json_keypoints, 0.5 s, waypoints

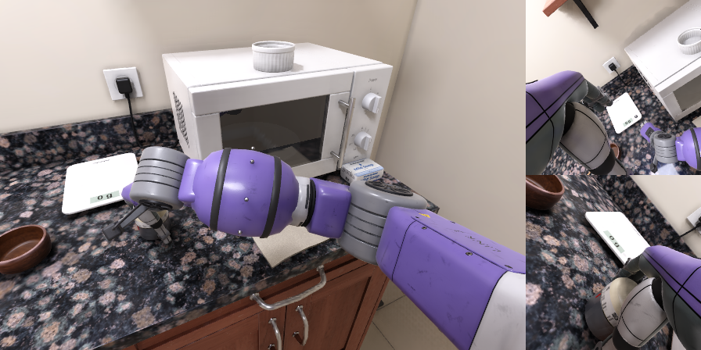R 621 -3 26, 19 -7 -98, 92 37 15, 86, tips 15 -4 124, 21 97 125, 4 98 125, -12 98 122. L 419 -27 528, 0 0 -100, -100 0 0, 96, tips 15 12 123, 21 -106 124, 4 -106 125, -13 -107 122. Camera 171 -37 410, 75 -35 -56, -42 -91 0
{"right": {"points": [598.1, 5.5, 143.6, 572.3, -23.1, 18.2, 669.8, 16.1, 34.2], "thumb": [14.9, -3.7, 124.4], "index": [20.9, 97.5, 125.0], "middle": [4.0, 97.8, 125.4], "ring": [-12.1, 98.3, 121.7]}, "left": {"points": [419.6, -26.6, 648.2, 361.5, -26.6, 528.2, 477.5, -26.6, 528.2], "thumb": [15.1, 12.0, 123.1], "index": [21.1, -105.7, 124.2], "middle": [4.0, -106.2, 125.3], "ring": [-12.5, -106.9, 121.5]}}

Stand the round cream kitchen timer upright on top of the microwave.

{"right": {"points": [598.1, 5.5, 137.2, 574.4, -22.1, 12.1, 667.6, 15.3, 27.4], "thumb": [14.6, 0.1, 124.3], "index": [20.9, 92.5, 125.0], "middle": [4.1, 93.8, 125.4], "ring": [-12.1, 94.3, 121.7]}, "left": {"points": [419.3, -26.7, 648.3, 361.3, -26.6, 528.3, 477.3, -26.7, 528.3]}}
